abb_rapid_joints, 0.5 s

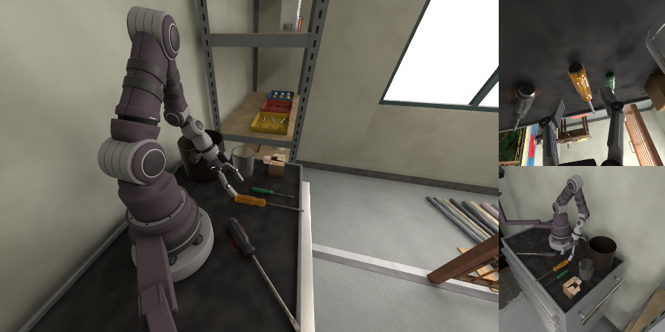R joints -42 32 16 141 41 12 -86, 185 50 1025, 37 -38 -85, 71 71 0, 49. Camera 44 -266 1360, 40 68 -61, 86 -51 0
MoveAbsJ [-41.7,32.2,16.4,141.0,40.8,11.8,-86.1], vmax, fine, tool0;
g_MoveTo 48.6;

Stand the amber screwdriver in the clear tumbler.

MoveAbsJ [-37.9,44.7,11.8,138.0,40.0,-1.2,-87.3], vmax, fine, tool0;
